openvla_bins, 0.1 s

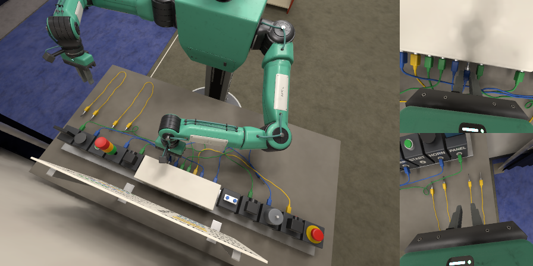R -482 -229 778, -10 61 79, -93 -34 14, 21. L -125 108 780, -11 61 79, -93 -35 13, 14. Base. Camera 819, 2 -40 -91

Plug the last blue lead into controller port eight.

128 128 128 128 128 128 49 127 131 126 128 128 128 0 128 128 128
